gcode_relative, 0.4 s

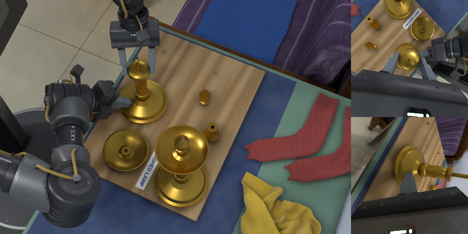R 400 72 829, 51 51 -69, 50 48 72, 0. L 435 107 959, 15 -39 -91, -94 -35 0, 55. Camera 710 -479 1983, -13 42 -90, 96 28 -1

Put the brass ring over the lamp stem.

T2 G91 G1 X0.2 Y0.4 Z-9.2 A0.0 B0.0 C0.0 S45.0
